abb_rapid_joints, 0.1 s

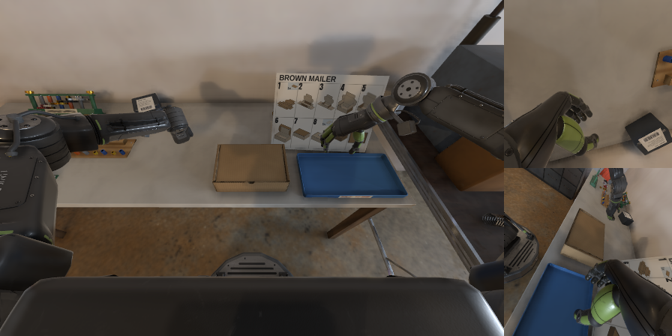R joints 84 64 -85 95 109 -69 -48, 465 -284 873, -4 -13 -99, 26 96 -14, 60, tips 15 10 125, 22 84 125, 4 85 125, -13 84 121, -27 87 109. L joints 86 38 -112 78 48 -58 -89, 653 330 799, 85 46 -25, 22 12 97, 33, tips 15 -23 124, 21 -71 125, 4 -71 125, -12 -72 121, -27 -74 109. Torso joints 340. Base. Head 0 55. Camera 95 -1 1298, 57 0 -82, 0 -100 0
T_ROB_R: MoveAbsJ [84.2,64.0,-85.2,95.0,108.8,-69.4,-48.0], vmax, fine, tool0;
T_ROB_R: g_MoveTo 59.6;
T_ROB_R: Set_thumb [15.0,9.8,124.7];
T_ROB_R: Set_index [21.6,83.9,125.3];
T_ROB_R: Set_middle [3.7,84.9,125.2];
T_ROB_R: Set_ring [-12.6,84.4,121.4];
T_ROB_R: Set_little [-27.2,87.3,109.2];
T_ROB_L: MoveAbsJ [86.0,37.7,-112.2,78.3,48.4,-58.3,-89.0], vmax, fine, tool0;
T_ROB_L: g_MoveTo 33.3;
T_ROB_L: Set_thumb [14.6,-22.9,123.9];
T_ROB_L: Set_index [20.9,-71.2,125.5];
T_ROB_L: Set_middle [4.0,-71.2,125.0];
T_ROB_L: Set_ring [-12.3,-71.8,121.4];
T_ROB_L: Set_little [-27.2,-73.9,108.9];
Set_torso [339.9];
Set_base [0.0,0.0,0.0];
Set_head [0.1,55.0];

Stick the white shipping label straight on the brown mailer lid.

T_ROB_R: MoveAbsJ [84.3,63.8,-85.3,94.9,108.7,-69.4,-47.7], vmax, fine, tool0;
T_ROB_R: Set_thumb [15.1,9.7,124.7];
T_ROB_R: Set_index [21.6,83.8,125.3];
T_ROB_R: Set_middle [3.7,84.7,125.2];
T_ROB_R: Set_ring [-12.6,84.6,121.4];
T_ROB_L: MoveAbsJ [85.9,37.7,-112.2,78.0,48.5,-57.9,-89.2], vmax, fine, tool0;
T_ROB_L: g_MoveTo 33.9;
T_ROB_L: Set_thumb [14.8,-22.6,124.0];
T_ROB_L: Set_index [20.8,-71.6,125.4];
T_ROB_L: Set_middle [4.0,-71.5,125.8];
T_ROB_L: Set_ring [-12.3,-72.0,121.4];
T_ROB_L: Set_little [-27.3,-74.1,108.9];
Set_base [2.7,6.2,0.0];
Set_head [0.0,55.0];
